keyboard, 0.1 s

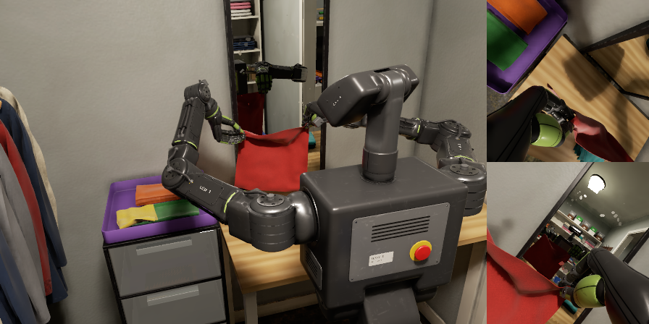R 198 411 1258, -30 75 59, -34 -67 66, 0, tips 14 41 125, 21 50 126, 4 50 127, -13 47 122, -28 49 109. L -31 411 1210, 89 40 23, 45 -84 -30, 0, tips 14 -49 121, 23 -54 125, 5 -52 126, -13 -47 122, -27 -49 109. Base. Camera 1580, -2 40 92, 100 6 0

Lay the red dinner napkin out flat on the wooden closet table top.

R> d1 f8 w5 L> a1 f7 w4 i1
